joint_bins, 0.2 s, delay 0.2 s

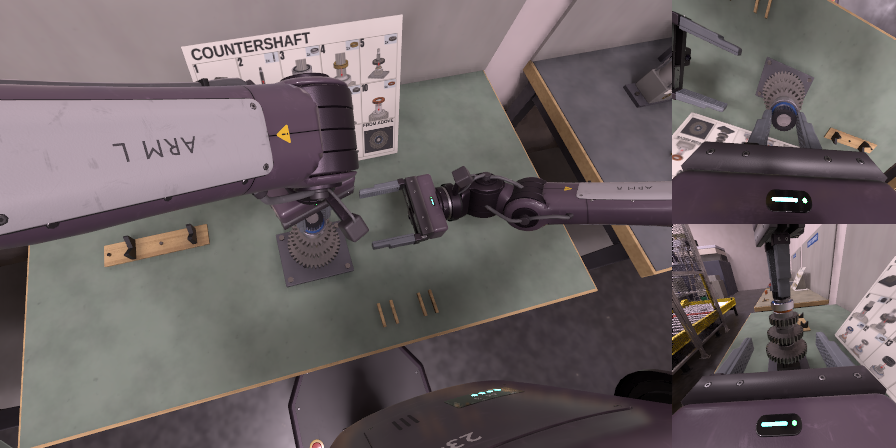R joints 74 61 -120 108 17 39 -121, 412 -43 1016, 6 99 -8, 100 -6 0, 90. L joints 138 14 -133 116 -45 30 -157, 417 65 1074, 0 0 -100, -29 96 0, 35. Torso joints 804. Base. Camera 222 103 1577, 33 -13 -94, -26 -96 5

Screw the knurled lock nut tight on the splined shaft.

128 128 128 128 128 128 128 210 128 128 128 128 128 128 128 109 128 128 128 128
